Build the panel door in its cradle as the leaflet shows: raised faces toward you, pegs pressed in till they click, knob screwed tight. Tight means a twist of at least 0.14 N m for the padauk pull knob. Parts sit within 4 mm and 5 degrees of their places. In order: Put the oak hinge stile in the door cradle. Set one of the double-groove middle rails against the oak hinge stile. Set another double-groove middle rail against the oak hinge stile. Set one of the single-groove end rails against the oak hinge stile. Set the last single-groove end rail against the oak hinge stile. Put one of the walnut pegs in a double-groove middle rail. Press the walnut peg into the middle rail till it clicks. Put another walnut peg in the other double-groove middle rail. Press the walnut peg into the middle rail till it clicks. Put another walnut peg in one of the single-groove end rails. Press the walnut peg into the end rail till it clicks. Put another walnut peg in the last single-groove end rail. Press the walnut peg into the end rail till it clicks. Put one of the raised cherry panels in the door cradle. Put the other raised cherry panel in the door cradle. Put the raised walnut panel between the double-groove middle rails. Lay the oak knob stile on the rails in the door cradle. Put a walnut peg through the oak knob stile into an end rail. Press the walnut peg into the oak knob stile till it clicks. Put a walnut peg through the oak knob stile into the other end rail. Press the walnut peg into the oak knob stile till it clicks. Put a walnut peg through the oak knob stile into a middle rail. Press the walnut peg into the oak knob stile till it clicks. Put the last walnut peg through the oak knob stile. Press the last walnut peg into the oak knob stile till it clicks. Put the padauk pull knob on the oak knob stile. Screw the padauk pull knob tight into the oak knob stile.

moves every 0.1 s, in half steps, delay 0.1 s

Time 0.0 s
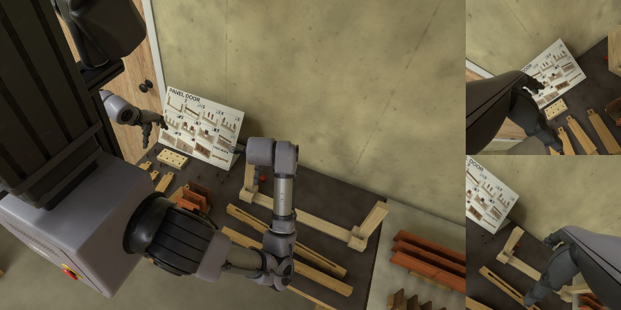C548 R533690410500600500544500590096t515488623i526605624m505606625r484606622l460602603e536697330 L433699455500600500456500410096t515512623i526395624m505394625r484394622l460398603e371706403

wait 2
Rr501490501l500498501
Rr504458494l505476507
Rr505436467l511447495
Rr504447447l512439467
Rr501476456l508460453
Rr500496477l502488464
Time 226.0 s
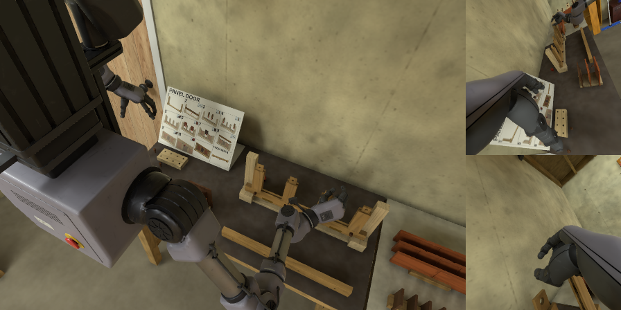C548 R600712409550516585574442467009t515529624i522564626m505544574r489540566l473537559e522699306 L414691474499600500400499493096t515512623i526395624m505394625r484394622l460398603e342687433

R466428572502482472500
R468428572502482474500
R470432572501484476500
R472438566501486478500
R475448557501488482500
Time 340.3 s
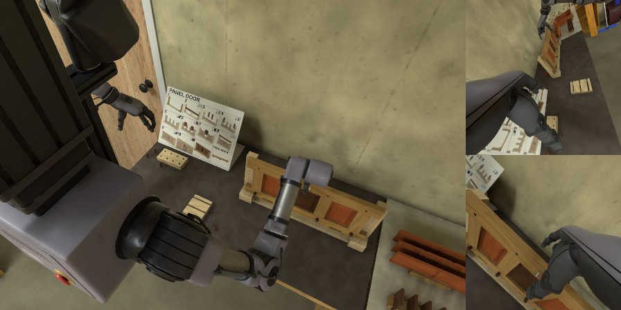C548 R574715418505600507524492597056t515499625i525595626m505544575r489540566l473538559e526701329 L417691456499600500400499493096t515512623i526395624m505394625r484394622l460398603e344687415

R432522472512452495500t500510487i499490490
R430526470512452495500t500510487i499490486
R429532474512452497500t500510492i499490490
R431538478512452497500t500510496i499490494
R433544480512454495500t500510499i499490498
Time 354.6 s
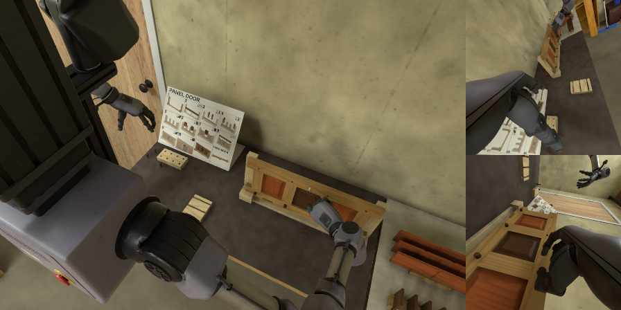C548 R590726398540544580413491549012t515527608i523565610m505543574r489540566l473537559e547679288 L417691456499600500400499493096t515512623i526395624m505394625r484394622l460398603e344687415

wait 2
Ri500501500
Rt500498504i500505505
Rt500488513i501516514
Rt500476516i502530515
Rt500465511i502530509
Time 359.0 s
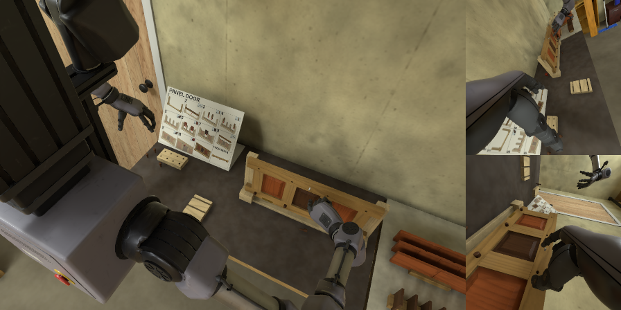C548 R590726398540544580413491548039t515516624i525597626m505543574r489540567l473537560e547679288 L417691456499600500400499493096t515512623i526395624m505394625r484394622l460398603e344687415

Ri500495500
Ri500495500
Ri500494500
Ri500494500
Rt500495500i500495500
Ri500494500
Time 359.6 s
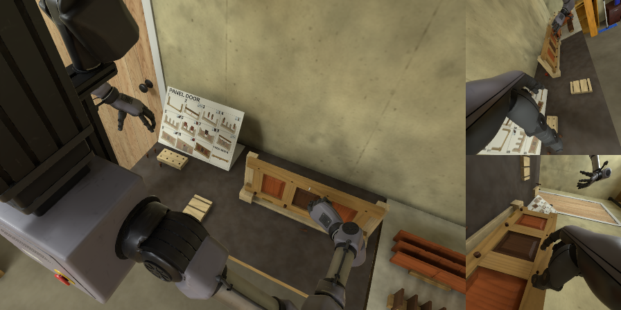C548 R590726398540544580413491548033t515517624i524587625m505544574r489540567l473537560e547679288 L417691456499600500400499493096t515512623i526395624m505394625r484394622l460398603e344687415

Ri500494500
Rt500497500i500495500
Ri500495500
Ri500495500
Ri500495500
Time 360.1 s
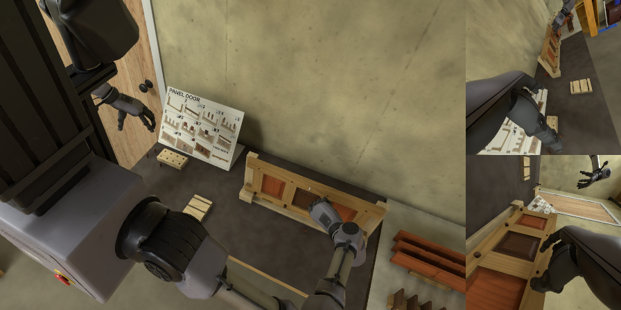C548 R590726398540544580413491548035t515512624i523579625m505544574r489540567l473537560e547679288 L417691456499600500400499493096t515512623i526395624m505394625r484394622l460398603e344687415

Ri500495500
Ri500495500
Ri500495500
Ri500495500
Ri500495500
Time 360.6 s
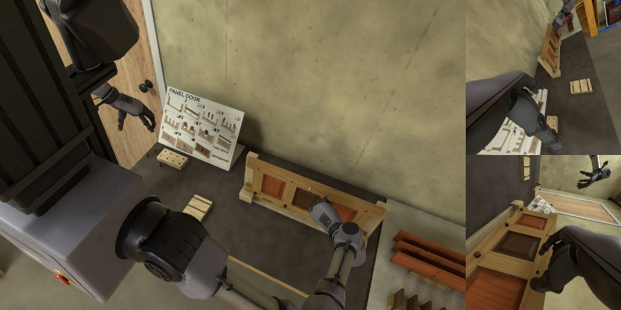C548 R590726398540544580413491548031t515511624i523571625m505544574r489540567l473537560e547679288 L417691456499600500400499493096t515512623i526395624m505394625r484394622l460398603e344687415

Ri500495500
Ri500495500
R502500508i500495500
R503500516i500495500
R505498516i500495500
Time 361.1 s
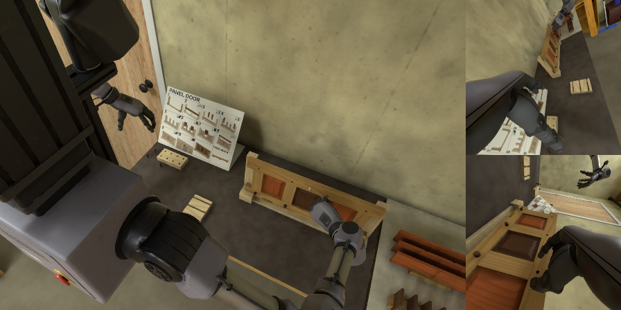C548 R591726399540544580413491548028t515511624i522564626m505544574r489540567l473537560e547680289 L417691456499600500400499493096t515512623i526395624m505394625r484394622l460398603e344687415

R505498510i500495500
R505500510i500495500
R505500512i500495500
R505500512i500495500
R505500512i500495500
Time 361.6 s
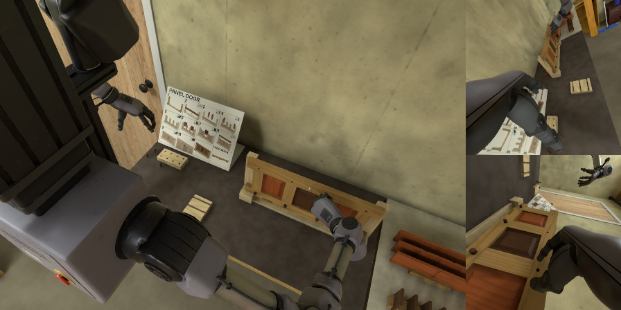C548 R592726403540544580413491548024t515511624i521557626m505544574r489540567l473537560e546682293 L417691456499600500400499493096t515512623i526395624m505394625r484394622l460398603e344687415

R505500512i500495500
R505500512t500505500i500495500
R507500512t500513499i499492496m500500499r500500498l500500499
R507500512t500504500i500498499m500500501r500500499
R505500512t500504500m500500501
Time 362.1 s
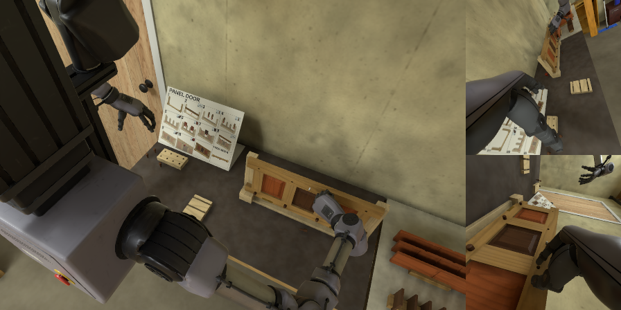C548 R594726406540544580413491548012t515519624i520547624m505544574r489540566l473537559e546685297 L417691456499600500400499493096t515512623i526395624m505394625r484394622l460398603e344687415

R505500512t500503500i500503502r500500501
Rt500506500l500500501
Rt500507500m500500499
Rt499507500
R500500504t499507500
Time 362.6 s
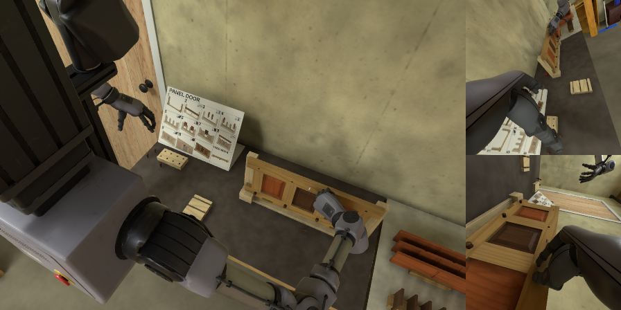C548 R595726407540544580413491549008t516523624i521550625m505544574r489540566l473537560e545686300 L417691456499600500400499493096t515512623i526395624m505394625r484394622l460398603e344687415

R500500502t499507500
Rt499507500
Rt499508500
Rt499508500
Rt499509499i500501500
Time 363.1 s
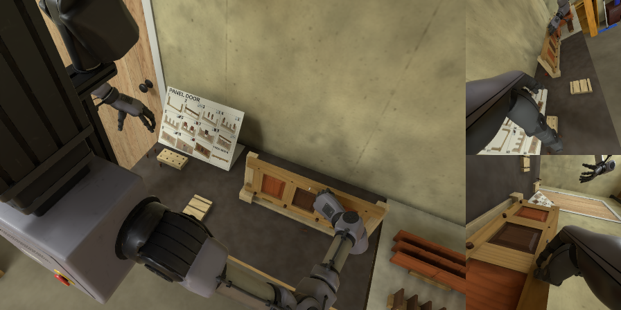C548 R595726407540544580413491549003t516529625i521550625m505544574r489540566l473537560e545686300 L417691456499600500400499493096t515512623i526395624m505394625r484394622l460398603e344687415

Rt499505499i501510500
Rt499500499i501514501
Rt499494499i501515500
Rt499492499
R502498502t498492499
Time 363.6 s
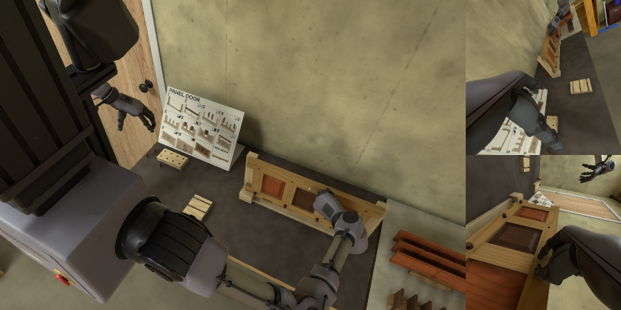C548 R594726407540544580413491549007t516531624i522564626m505544574r489540566l473537560e545686300 L417691456499600500400499493096t515512623i526395624m505394625r484394622l460398603e344687415

Rt498493500
Rt498494500
hold
R500500500t499497501
R498500498
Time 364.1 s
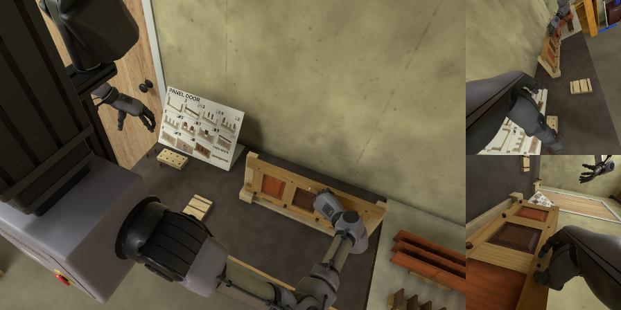C548 R595726407540544580413491548016t515524623i522566625m505544574r489540566l473537560e545685300 L417691456499600500400499493096t515512623i526395624m505394625r484394622l460398603e344687415

R494500492
R491500481t500502500
R487500475t501503500
R486500469t501503500
R486500471
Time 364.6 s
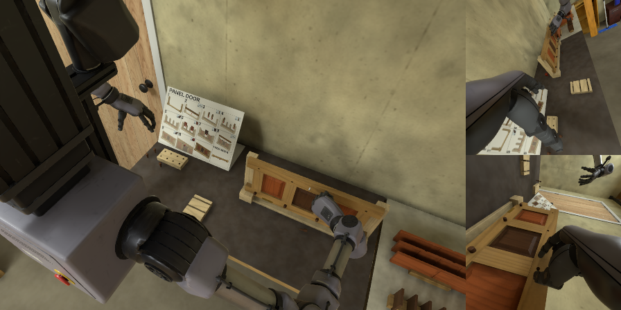C548 R592726402540544580413491549015t515525624i522566625m505544574r489540566l473537560e546682293 L417691456499600500400499493096t515512623i526395624m505394625r484394622l460398603e344687415

R488500473
R491500479
R495500488
R496500494
R498500498
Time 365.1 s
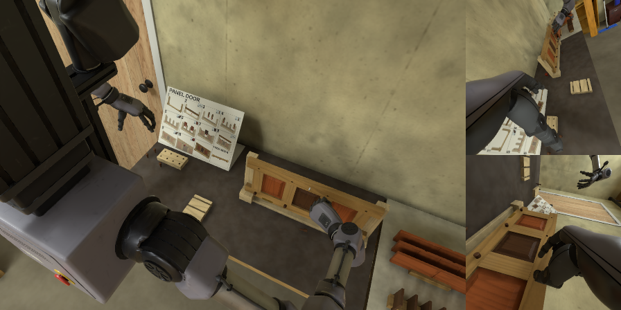C548 R590726398540544580413491549014t515526624i522566625m505544574r489540566l473537560e547679287 L417691456499600500400499493096t515512623i526395624m505394625r484394622l460398603e344687415

hold
hold
hold
R500500500498502502500
R498502500496504506500t500501500i500499500
R498506500491508514500t500504500i500496500
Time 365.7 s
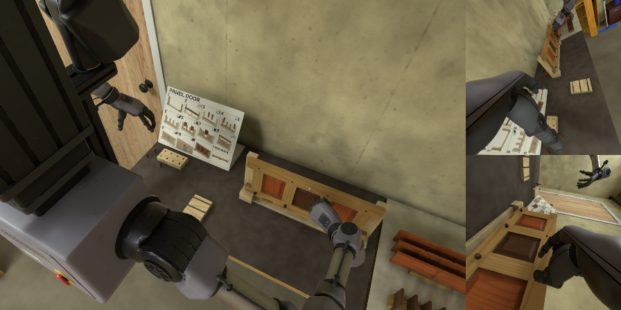C548 R590726397540545579414490549014t515526624i522566625m505544574r489540566l473537560e547679287 L417691456499600500400499493096t515512623i526395624m505394625r484394622l460398603e344687415

R498508500487512519500t500508500i499492500
R496510500483516523500t500509500i500496500
R496512500480518527500t500504500i500495500
R496514500480520529500t500504500i500496500
R496512500482522529500t500501499i500496499l500500499
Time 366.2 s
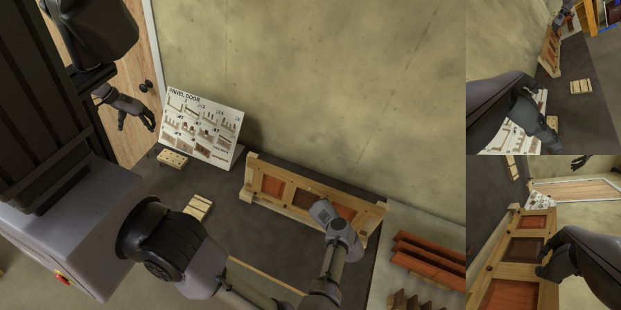C548 R589730397538565566424481562002t515534624i522560626m505544574r489540566l473537560e546680287 L417691456499600500400499493096t515512623i526395624m505394625r484394622l460398603e344687415

R496512500482524529500t501508498i499491497m500500498r500500498l500500498
R496514500480526529500t500501500i500499500m500500501r500500499l500500499
R496514500482526527500t500503499i500497499m500499500
R496514500482526527500t500508497i499493497m500500498r500500498l500501498
R496516500482530529500t500499500i500501500m500501500r500500501l500500501
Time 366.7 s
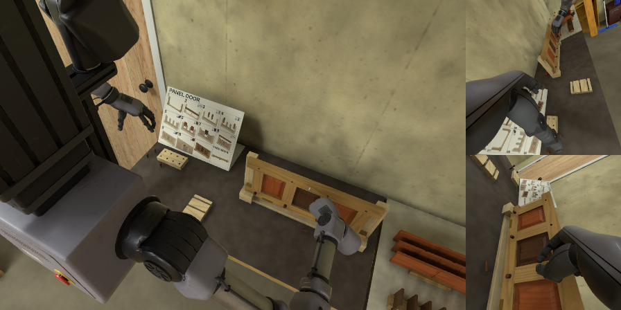C548 R587734396531584545447476581000t515539623i521553624m505543574r489540565l473537559e543685289 L417691456499600500400499493096t515512623i526395624m505394625r484394622l460398603e344687415

R496518500484532527500t501504499i500497499m500500499r500500499l500500499
R494520500484534527500t501509497i499492496m500500497r500501498l500500498
R494520502484534527500t502514495i499487494m500500497r500500497
R494522502484536527500t501511496i499489495m500500497r500500497l500500498
R494524502484538527500t502509496i499491496m500500497r500500497l500500498
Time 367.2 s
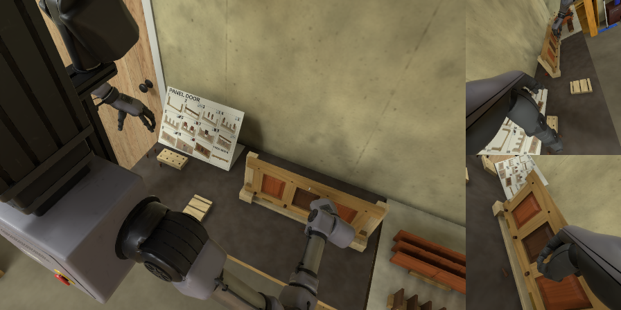C548 R586740395517596524481479596000t514542622i521550623m505544570r489541562l473538556e538691294 L417691456499600500400499493096t515512623i526395624m505394625r484394622l460398603e344687415

R494524502486540525500t502508497i499492497m500500497l500500498
R494526502489542523500t501494503i501506503m500500505r500500505l500500504
R494526500489544523500
R496524502491544523500t501495502
R498524504491546521500
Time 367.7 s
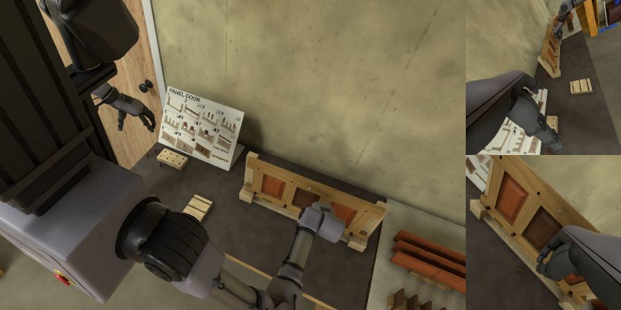C548 R583747395499600509523491597000t515538625i521555626m505543573r489540565l473538559e532698301 L417691456499600500400499493096t515512623i526395624m505394625r484394622l460398603e344687415

R498524504493546520500i500501500
R498524504495548518500
R498524504495548516500
R498524504497546514500
R498524504499548514500
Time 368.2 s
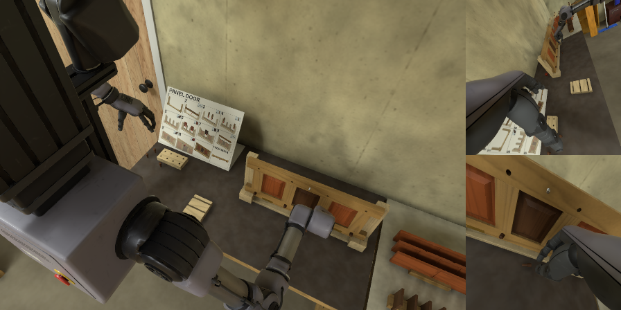C548 R582754396484598509567505574000t515537624i521557626m505544574r489540566l473538559e523705309 L417691456499600500400499493096t515512623i526395624m505394625r484394622l460398603e344687415

R498524504501550512500
R500524508503550510500
R499524510506550508500
R501524512506548506500
R501526512508548504500
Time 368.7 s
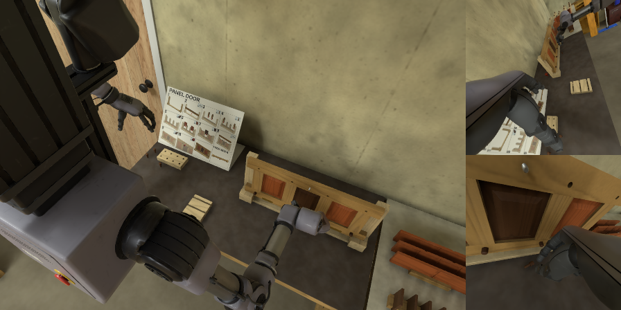C548 R582761398481596521592511537000t515537624i521557626m505544574r489540566l473538559e516708316 L417691456499600500400499493096t515512623i526395624m505394625r484394622l460398603e344687415

R503526514510548503500
R501526514512546501500
R501522514514544501500
R501524512516544499500
R501524512516542497500
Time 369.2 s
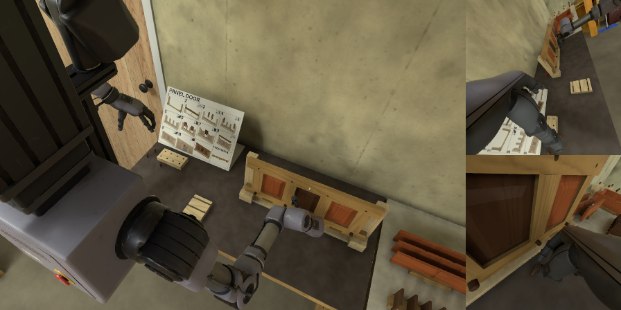C548 R583767402490592537599511499000t515537624i521557626m505544574r489540566l473538559e510710322 L417691456499600500400499493096t515512623i526395624m505394625r484394622l460398603e344687415

R499522510516536497500
R499518510516532497500
R500512506510522499500
R500506504506512498500
R502504502
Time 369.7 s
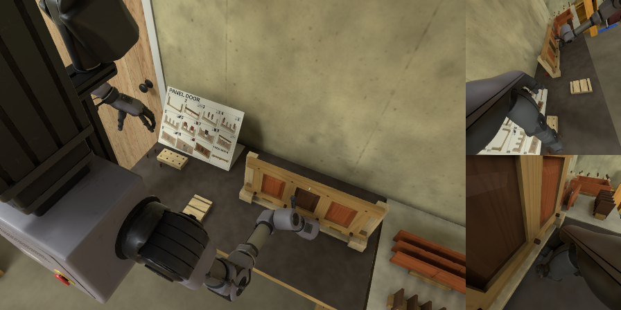C548 R584771405504587549596511473000t515537624i521557626m505544574r489540566l473538559e505711328 L417691456499600500400499493096t515512623i526395624m505394625r484394622l460398603e344687415

R500502500502502500500
hold
hold
hold
hold
R502506502498496500500
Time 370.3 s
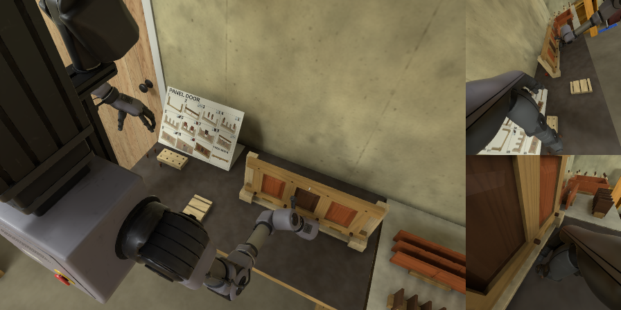C548 R584771406505586550595511471000t515537624i521557626m505544574r489540566l473538559e505711328 L417691456499600500400499493096t515512623i526395624m505394625r484394622l460398603e344687415

R502512504498490500500
R502518506500486500500
R502522508500486500500
R502522506500490500500
R502518504500494500500
